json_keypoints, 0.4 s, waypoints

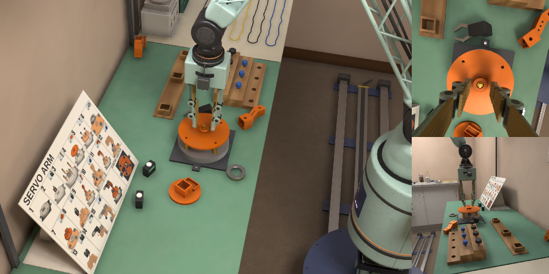R 649 -26 119, 0 1 -100, -100 0 0, 44. Base. Camera 419 1253 1339, 12 -70 -71, -98 -21 4
{"arm": {"points": [648.2, -26.8, 238.7, 680.5, -25.9, 118.8, 617.0, -26.1, 118.5]}, "base": [0.0, 0.0, 0.000]}

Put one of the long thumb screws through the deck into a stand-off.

{"arm": {"points": [646.7, -61.4, 255.9, 678.1, -54.9, 136.0, 615.9, -67.6, 135.8]}}
